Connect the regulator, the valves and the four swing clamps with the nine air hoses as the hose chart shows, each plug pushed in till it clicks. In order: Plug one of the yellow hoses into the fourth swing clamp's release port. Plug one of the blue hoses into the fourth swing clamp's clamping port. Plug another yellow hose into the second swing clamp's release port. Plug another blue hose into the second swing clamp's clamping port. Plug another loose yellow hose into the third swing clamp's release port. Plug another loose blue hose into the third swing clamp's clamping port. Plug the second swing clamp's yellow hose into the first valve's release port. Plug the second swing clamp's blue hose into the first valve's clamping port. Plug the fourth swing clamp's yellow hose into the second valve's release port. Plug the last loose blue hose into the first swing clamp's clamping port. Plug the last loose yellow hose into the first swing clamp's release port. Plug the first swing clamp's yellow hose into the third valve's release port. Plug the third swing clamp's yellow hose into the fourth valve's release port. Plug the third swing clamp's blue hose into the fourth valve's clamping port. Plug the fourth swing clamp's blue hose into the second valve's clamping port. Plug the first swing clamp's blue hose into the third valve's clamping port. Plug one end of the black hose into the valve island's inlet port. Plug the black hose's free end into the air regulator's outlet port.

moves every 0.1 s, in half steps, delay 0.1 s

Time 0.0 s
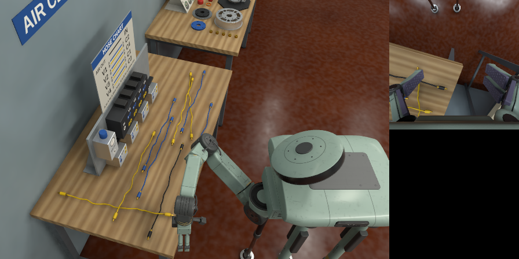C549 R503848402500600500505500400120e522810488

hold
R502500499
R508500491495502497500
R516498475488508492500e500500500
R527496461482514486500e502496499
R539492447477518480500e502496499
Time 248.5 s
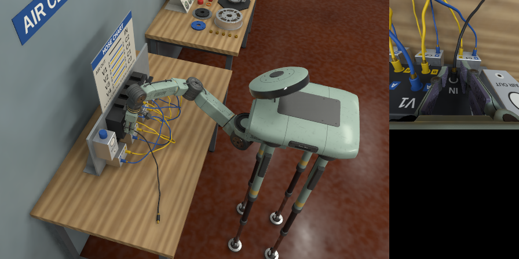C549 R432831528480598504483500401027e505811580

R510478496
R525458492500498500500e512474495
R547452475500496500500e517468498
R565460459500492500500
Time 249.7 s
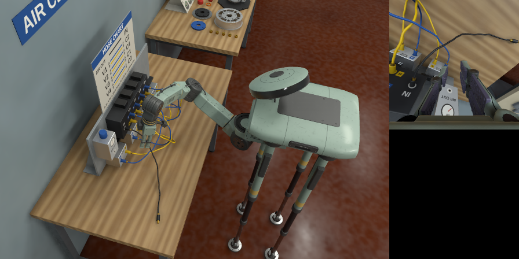C549 R453826501480598495528501404027e503808575

R521524439500464500500
R519524440500464500500
R519526440500462500500e482516473
R518528442499464498500e483516475
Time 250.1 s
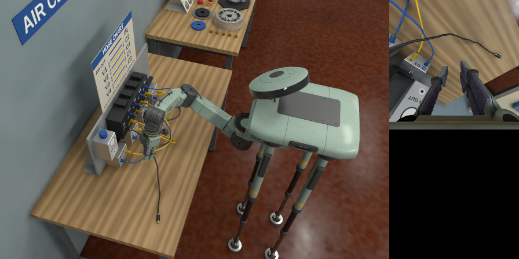C549 R457831487482598490553501416027e498812569

R519530440497462500500
R519530443498462501500
R519534443500462500500
R519534443500464500500
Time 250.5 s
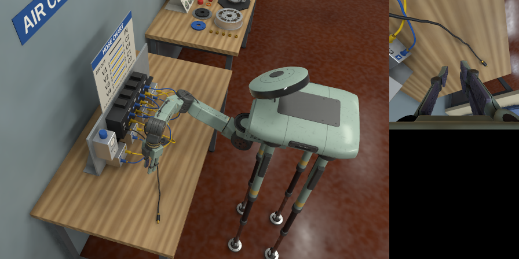C549 R461838475486598484575500434027e494817563

R517536447500464500500
R517538447500462500500
R517540447499462498500e487524467
R517540447499464498500
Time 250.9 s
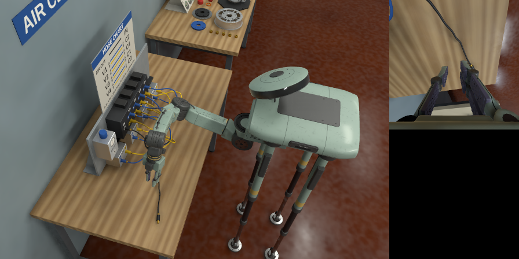C549 R465846463491598482591500457027e490823555

R517540447498464501500
R517540447498464501500
R517542447500462500500
R517542447500464500500
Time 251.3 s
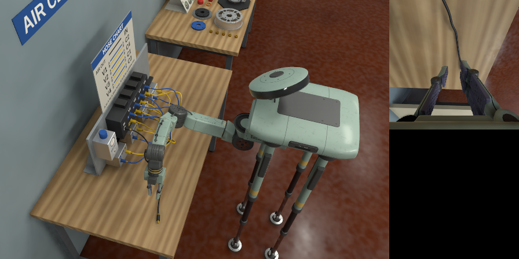C549 R469855451497598480599500484027e487828547

R517540447500472500500e494518460
R517538450500480500500
R514528464
R508518479
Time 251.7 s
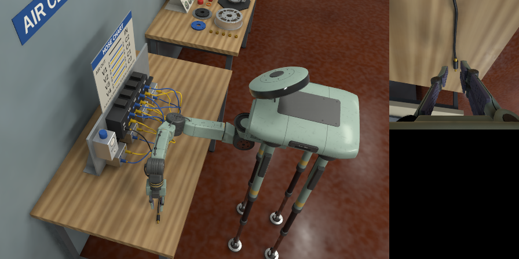C549 R472863440501598480600500503027e485832538

R502508490498500501500
R502504493
hold
hold
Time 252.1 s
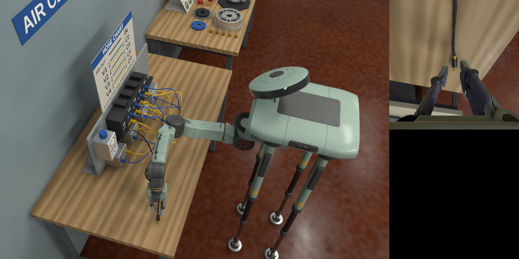C549 R473865438500598479600500503027e485834535

hold
R500520503499498498500
R501540504499496498500
R500550503
R500546503500498500500e498522510
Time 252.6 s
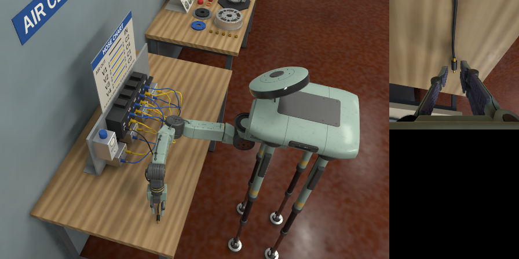C549 R473870438501598479600500505027e485837537

R500536503e499512511
R498524501e500506506
R500510500e500506503
hold
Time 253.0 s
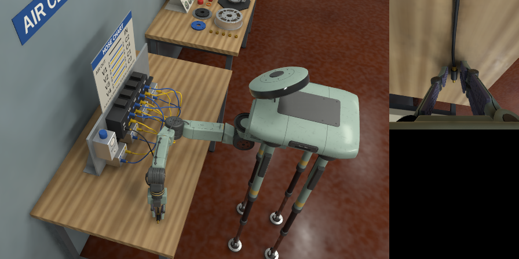C549 R473878439501598479600500505027e484840538

R502502499
hold
R500502500500500500473
hold
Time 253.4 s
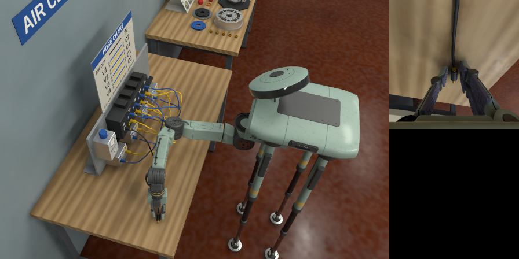C549 R473878439501598479600500506027e484841538

hold
hold
hold
hold
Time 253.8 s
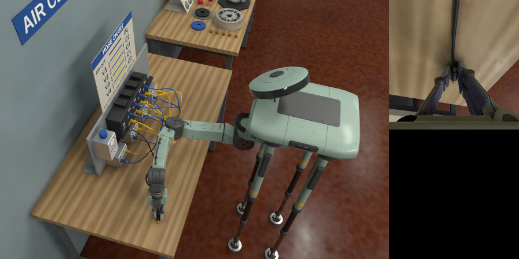C549 R473878439502598479600500506015e484841538

hold
hold
hold
hold
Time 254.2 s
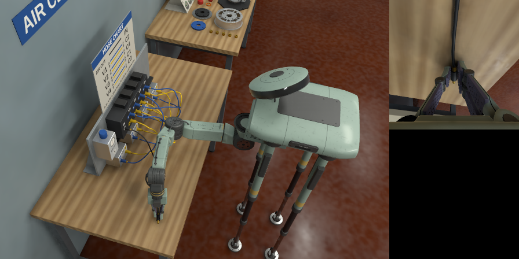C549 R473878439502598479600500506015e484841538

R498478504
R494454511500504500500
R489440518500514500500
R487440522500526500500
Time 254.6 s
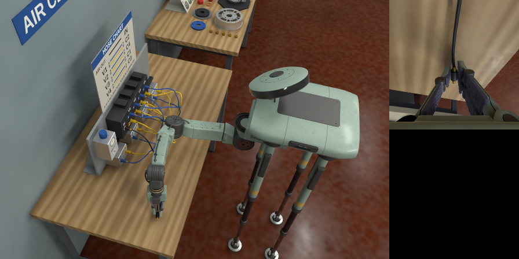C549 R472872440501598479600500503014e484839539

R484446525500534500500e506462519
R481456527500536500500
R481464530502538499500
R478468533502538499500
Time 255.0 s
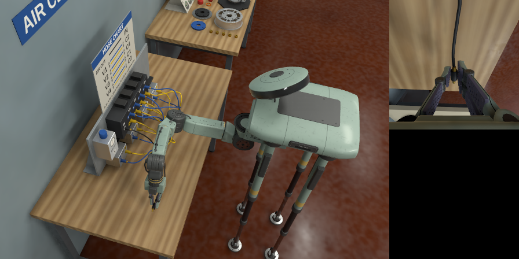C549 R469862445496598479598500482015e486832542

R477472534501536502500
R477474534500536500500
R476474537500538500500e508474525
R476474537500538500500
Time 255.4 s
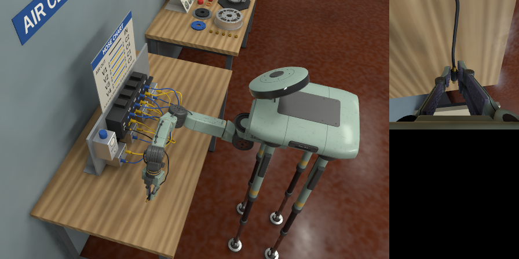C549 R464855453490598481588499452015e487827547

R476474537501536502500
R475474535501536502500
R477476534500536500500
R476476537500538500500
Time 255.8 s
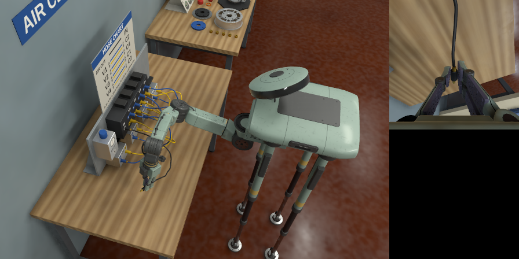C549 R459849461485598485571500430015e489822552

R476474537500536500500e512474516
R476474537500536500500
R478474535500538500500
R478474535500538500500
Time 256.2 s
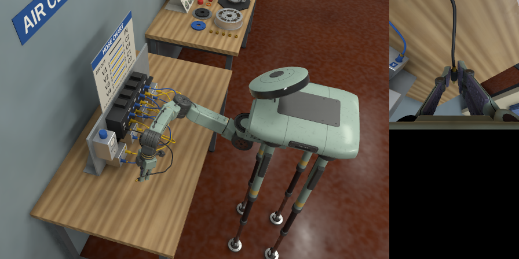C549 R454844469482598489549499413015e491818555

R478476535503536500500
R476476537502536499500
R476476537500536500500e512476508
R476474537501536502500e514476509
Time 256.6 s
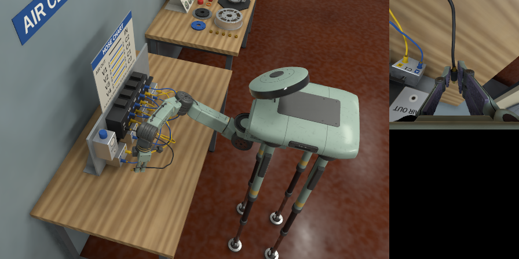C549 R449838477480598495523500403015e493814557

R475476535501536502500e510478502
R472482535500536500500e508484503
R468490539500538500500
R465496539501536502500
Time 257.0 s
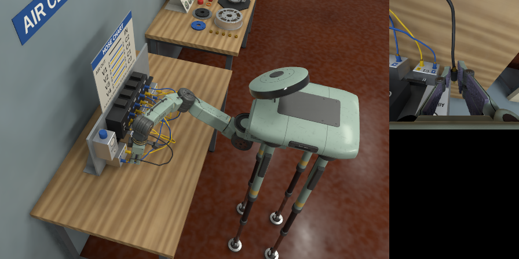C549 R444834484479598500500500400015e495809558

R459506536501530502500
R457516533500520500500
R467520523500510500500
R481516514
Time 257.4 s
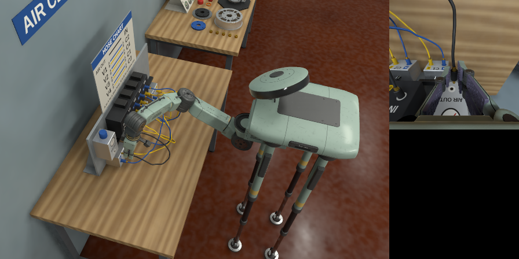C549 R435836493480598505477500403015e495810558

R490508506
R494504502
hold
R500500500
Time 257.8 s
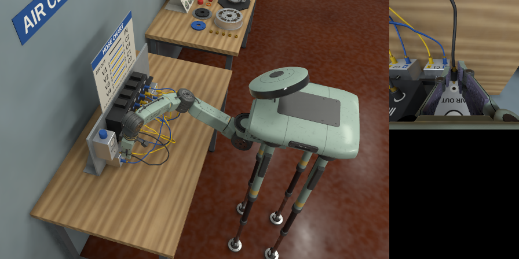C549 R433837494480598505476500403015e495811559

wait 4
R491500502
R483500505
R480500504e500496494
R481500503
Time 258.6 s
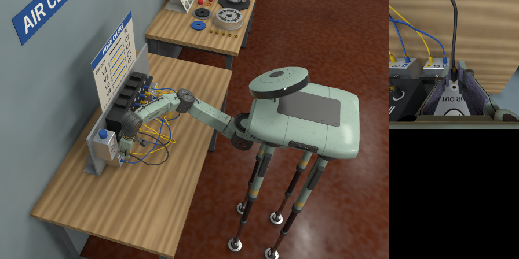C549 R431837495480598505476500403015e494811558

R484498503
R487500503
R486500505
R484500503
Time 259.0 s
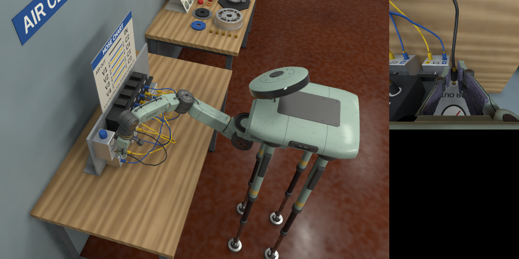C549 R428837495480598505476500403015e494811556

R484500503
R483500505
R481500506
R480500504
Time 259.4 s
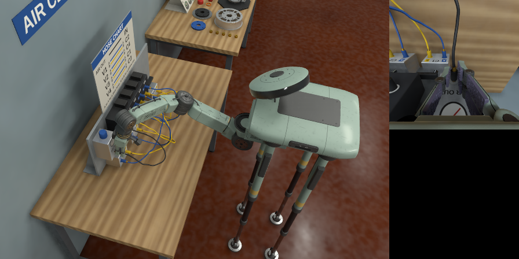C549 R425837496481598505476500403015e494811555

R481502506500502506500
hold
hold
hold
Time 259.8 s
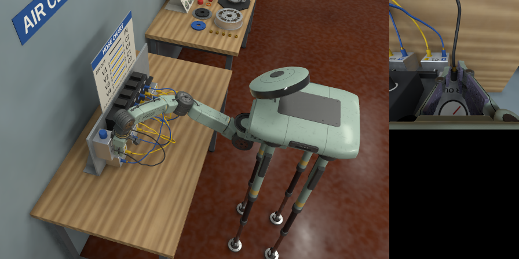C549 R424837496481598505476500403014e493812554

hold
R494500502
R500500503
R501500502
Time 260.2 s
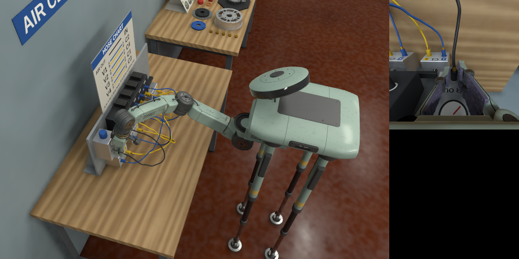C549 R424837496480598505476500403014e493812554

hold
hold
R500500503500500500512
hold
hold
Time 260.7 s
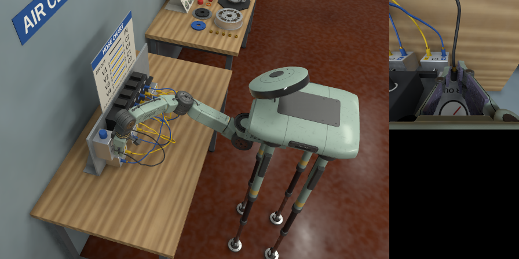C549 R424837496479598504476499403014e493812555

hold
hold
hold
hold
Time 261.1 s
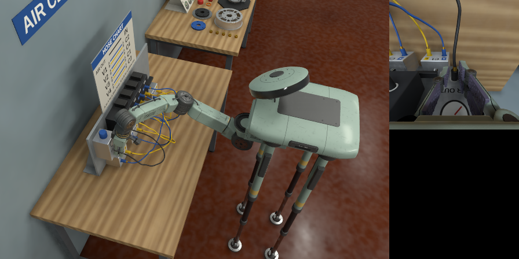C549 R424837497479598505476499403024e493812555

hold
hold
hold
R510478496500500500540
R519454494500500500540
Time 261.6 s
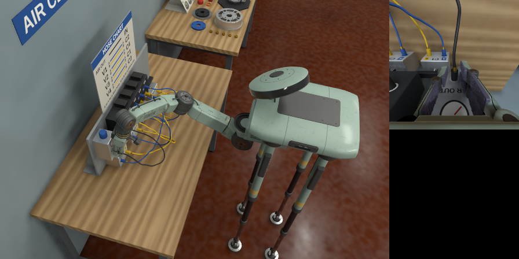C549 R424837497479598505476500403027e493812555

R526428493501500504540e518458487
R529414493504500510539e526448490
R537406494505500517500e531446499
R547410490506500524500e533448511
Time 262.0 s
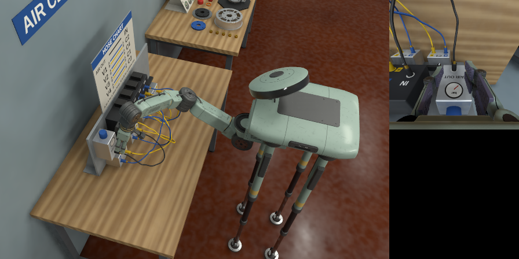C549 R430821495474596506476500403051e497804553

R566426484505500527500e537452524
R583446480507500526500e529466527
R591468479507502526500e518482524
R593478479506502524500e513492518
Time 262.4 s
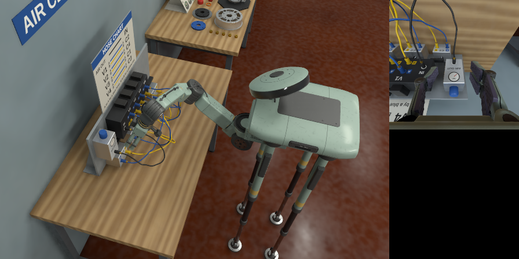C549 R445806491455589511476500403070e504794557

R578486482505500517500e507498508
R563490484503500513500e502498499
R543496489502500509500e499498496
R526500493e497500497
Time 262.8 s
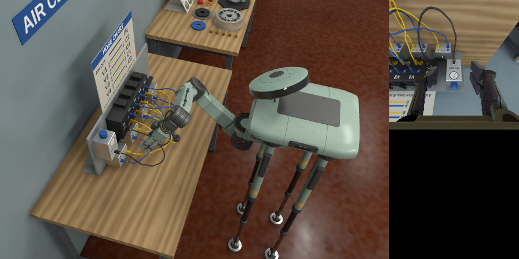C549 R461803487443581513476499403070e506793560

R511500498
R506500500
hold
R502502499
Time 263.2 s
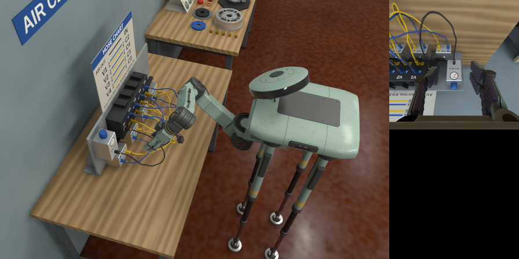C549 R464803487443581514476500403070e506792560

hold
R500500500
hold
hold
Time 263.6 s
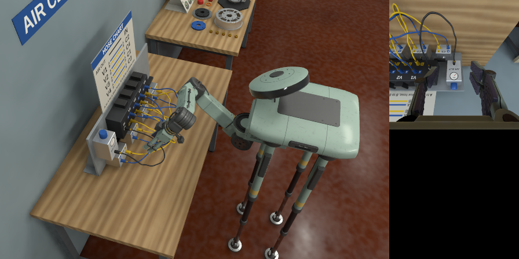C549 R464803487443581514476500403070e506793559

hold
hold
hold
hold
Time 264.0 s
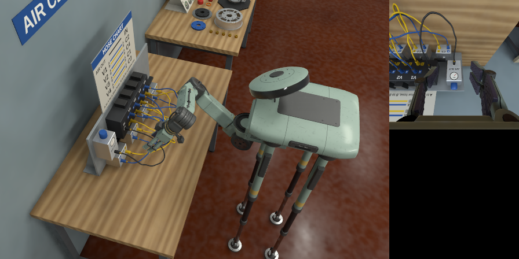C549 R464803487443581514476500403070e506793559

hold
hold
hold
hold
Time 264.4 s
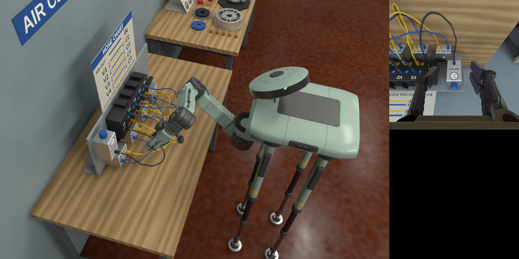C549 R464803487443581514476500403070e506793559

done
